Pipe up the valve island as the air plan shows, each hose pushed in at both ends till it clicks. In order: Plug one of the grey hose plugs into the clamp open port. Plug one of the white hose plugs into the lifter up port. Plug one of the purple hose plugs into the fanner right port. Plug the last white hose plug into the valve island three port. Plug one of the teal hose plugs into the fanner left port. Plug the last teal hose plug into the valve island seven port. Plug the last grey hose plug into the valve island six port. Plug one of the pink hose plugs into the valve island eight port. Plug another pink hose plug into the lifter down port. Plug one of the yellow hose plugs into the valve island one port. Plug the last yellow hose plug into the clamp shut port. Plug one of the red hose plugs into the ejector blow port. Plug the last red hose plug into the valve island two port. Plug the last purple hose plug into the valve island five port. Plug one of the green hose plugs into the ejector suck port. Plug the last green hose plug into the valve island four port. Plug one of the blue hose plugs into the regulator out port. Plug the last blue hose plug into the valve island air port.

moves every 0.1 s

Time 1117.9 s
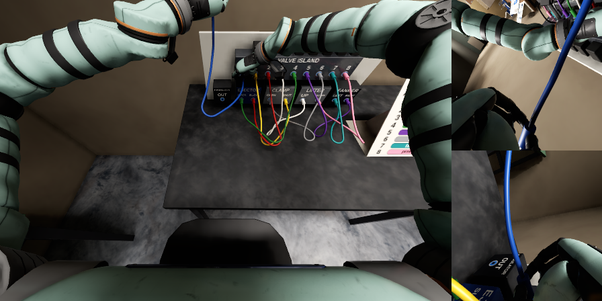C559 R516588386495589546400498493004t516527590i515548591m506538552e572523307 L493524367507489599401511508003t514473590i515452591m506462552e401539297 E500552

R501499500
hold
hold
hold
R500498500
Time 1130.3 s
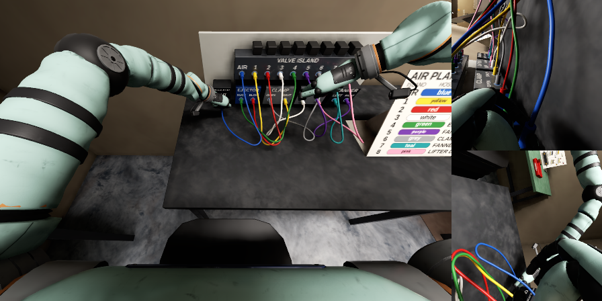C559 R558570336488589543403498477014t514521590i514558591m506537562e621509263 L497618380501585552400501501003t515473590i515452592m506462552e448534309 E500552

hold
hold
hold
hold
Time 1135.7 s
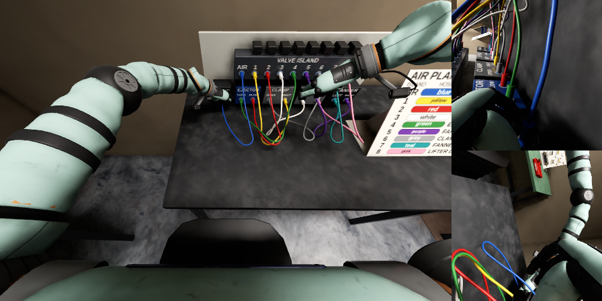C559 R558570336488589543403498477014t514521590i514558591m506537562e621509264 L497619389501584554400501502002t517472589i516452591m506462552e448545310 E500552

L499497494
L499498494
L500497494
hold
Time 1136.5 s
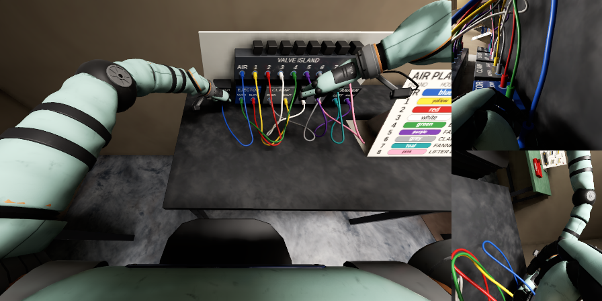C559 R558570335488589543403498477014t514521590i514558591m506537562e621509262 L497618388501585553400501501002t515471589i515452592m506462552e446544309 E500552

hold
hold
L499498498t503486492
hold
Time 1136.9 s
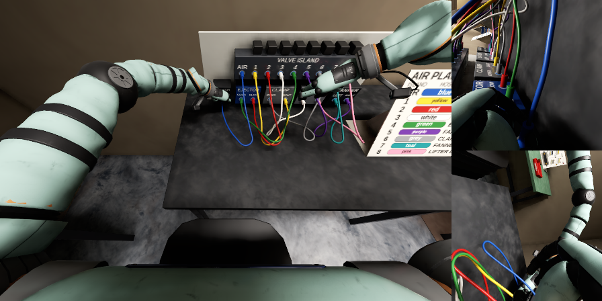C559 R558570335488589543403498477014t514521590i514558591m506537562e621509263 L497619388501584553400501501002t515471589i515452592m506462552e447544310 E500552

hold
hold
L499498498
hold
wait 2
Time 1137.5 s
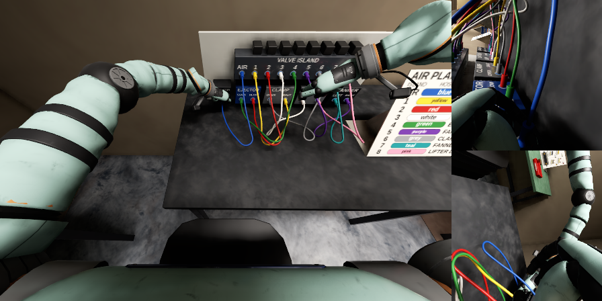C559 R558570335488589543403498477014t514521590i514558591m506537562e621509263 L497619388501584554400501502001t515471589i515452592m506462552e447544310 E500552

hold
Lt502492497i502509495
Lt500499500i500501500
Lt500501500i500499500
Lt499502500i499499500
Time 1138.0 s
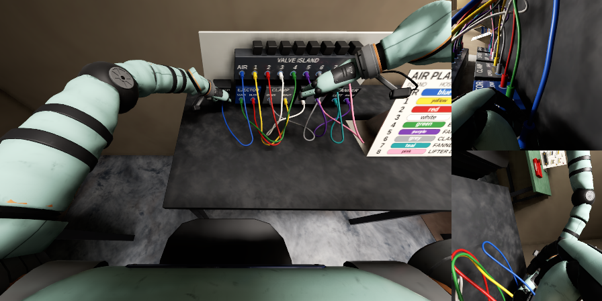C559 R558570335488589543403498477014t514521590i514558591m506537562e621509263 L497618388501584554400501501005t515473590i515450593m506462552e447544310 E500552

Li500499499
Lt500502499i500498499
Lt500507500i499491499m500501503
Lt499507501m500502506
Lt499504501i499495499m500501507
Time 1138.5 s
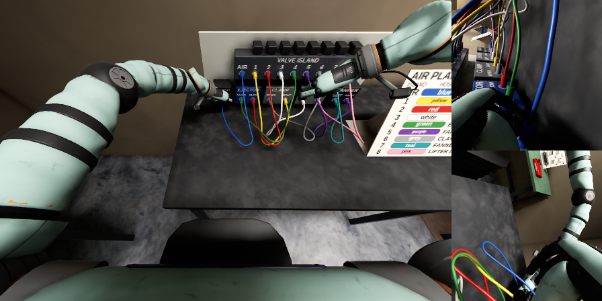C559 R558570335488589543403498477014t514521590i514558591m506537562e621509263 L497619388501584554400501501013t515479590i514443592m506464555e447544310 E500552

Lt500500501i500499500m500500505
Lm500499504
Lt500499500
Lm500500502
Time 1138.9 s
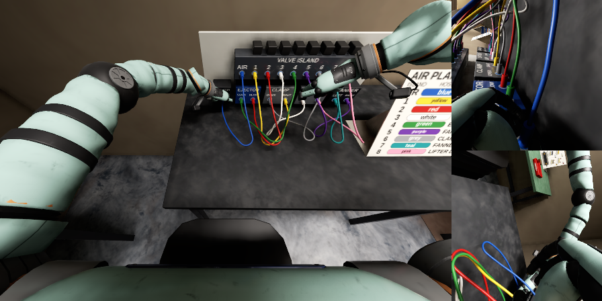C559 R558570335488589543403498477014t514521590i514558591m506537562e621509263 L497618388501584554400501501014t514479590i514442592m506463562e447544310 E500552

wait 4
L498498498
L498498497
hold
hold
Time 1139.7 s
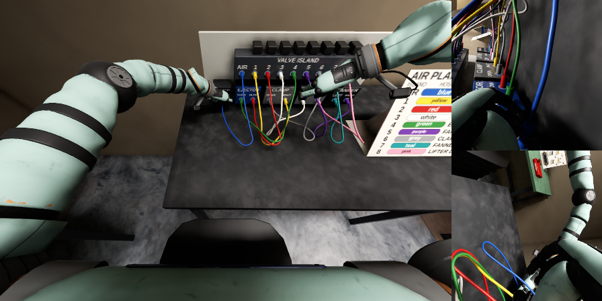C559 R558570335488589543403498477014t514521590i514558591m506537562e621509263 L496618388501584554400501501014t514479590i514442592m506464562e446544310 E500552

L500492494
L500487489
L500486488
L499487490
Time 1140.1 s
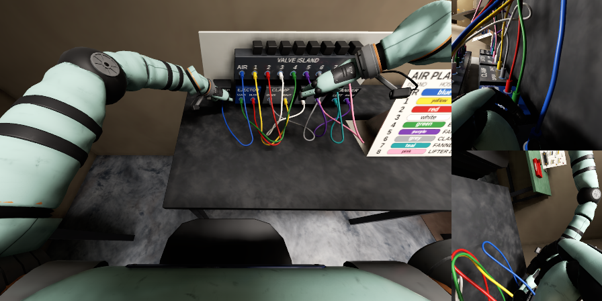C559 R558570335488589543403498477014t514521590i514558591m506537562e621509263 L497615385501584554400501501014t514479590i514442592m506464562e443538310 E500552

L499491494
hold
hold
hold
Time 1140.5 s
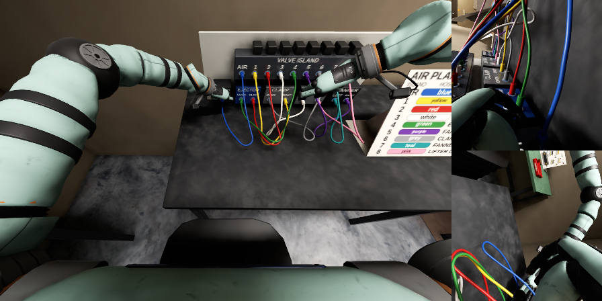C559 R558570335488589543403498477014t514521590i514558591m506537562e621509263 L497613384501584554400501501014t514479590i514442592m506464562e443535310 E500552

hold
R504498495t499494500i499506500 L496492493t499506501i499495500
R510499491t499490500i499511500 L493485488t498510501i498489500
R514500488t499487505i499516506e510511488 L490479483500499500500t499514505i499484506
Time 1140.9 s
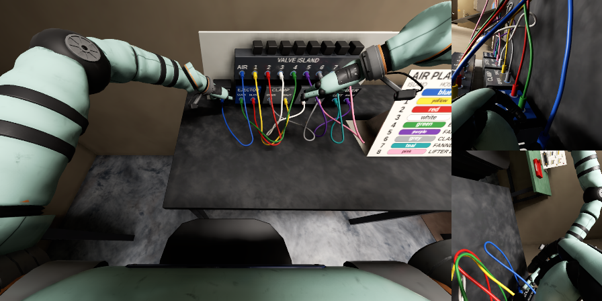C559 R560570334488589544403498478022t513516591i514563591m506537562e622510260 L496610381501584554400501501021t513484591i513437592m506464562e440531309 E500552

R518500485t499488506i499510506 L488476478t499512505i499490505
R520500485i500507505 L486475476500499500500t500508504i500493504
R520499485t500495503 L484476476t500505503i500497502
R519500485 L483478476499499499500
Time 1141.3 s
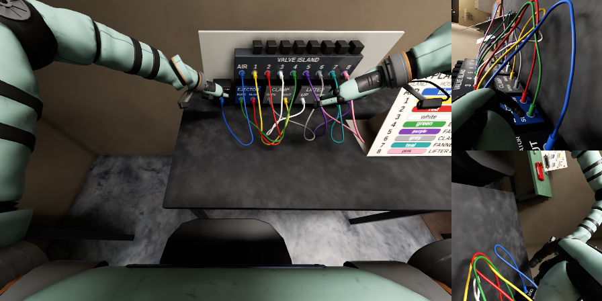C559 R569570328488589544403498477040t512504597i513575598m506537562e628515252 L490599372500584555400501500039t513496597i513425598m506464562e430518304 E500552

R519500485 L482479476
R520499485 L481480475
R520499485 L481482474498500500500
R520500485 L481483474
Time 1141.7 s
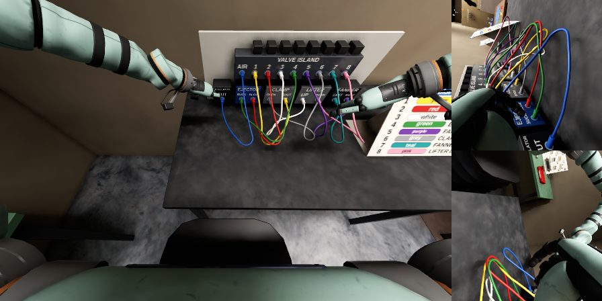C559 R579571322488589544403498477041t513503598i513576598m506537562e631521242 L482591361501584554400502499041t513497598i513424598m506464562e420508297 E500552

R520500485 L481484474
R520500485 L480485474498500501500
R519500485 L479485474
R517500486 L478486474
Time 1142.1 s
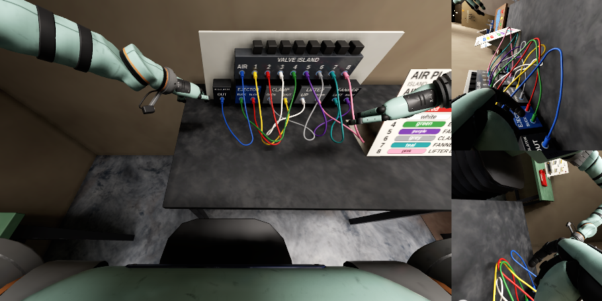C559 R587571316488589544403498477041t513503598i513576598m506537562e633526233 L475585351500585553400501499041t513497598i513424598m506464562e411500288 E500552

R515499488 L479488474
R512499491 L480490477498500500500
R508499494 L482493480
R504499497 L485495484
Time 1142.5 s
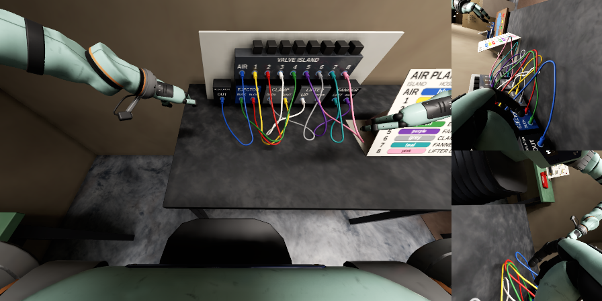C559 R594572312488589544403498477041t513503598i513576598m506537562e633529229 L466580339501586552400501499041t513497598i513424598m506464562e404496279 E500552

L489496488
L494497494
L498498498
hold
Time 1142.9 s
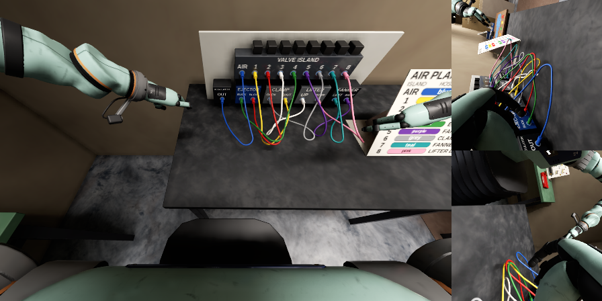C559 R594572312488589543403498477041t513503598i513576598m506537562e633529228 L463580336500586551400501499041t513497598i513424598m506464562e402494276 E500552

hold
R499498498
hold
hold
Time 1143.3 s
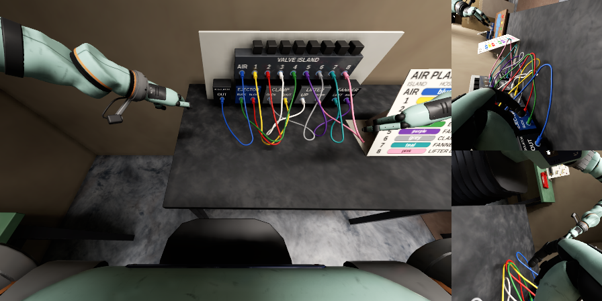C559 R594572311488589543403498477041t513503598i513576598m506537562e633529228 L463580336500586551400501499041t513497598i513424598m506464562e402494276 E500552

hold
hold
hold
hold
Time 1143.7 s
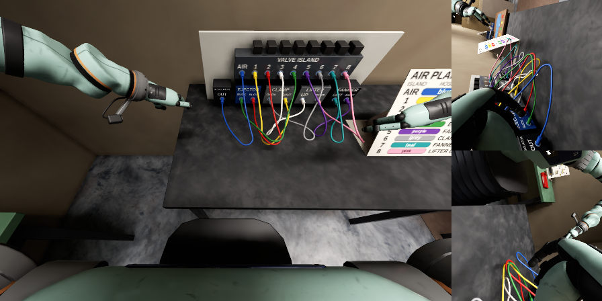C559 R594572311488589543403498477041t513503598i513576598m506537562e633529228 L463580336500586551400501499041t513497598i513424598m506464562e402494276 E500552

hold
hold
hold
hold
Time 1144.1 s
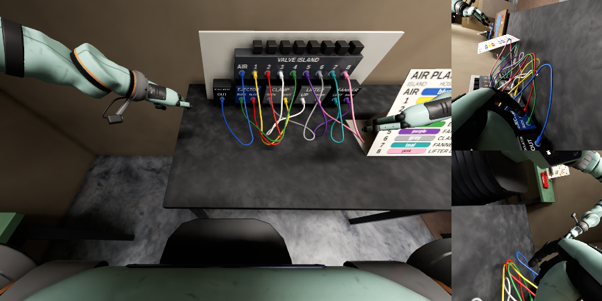C559 R594572311488589543403498477041t513503598i513576598m506537562e633529228 L463580336500586551400501499041t513497598i513424598m506464562e402494276 E500552

done
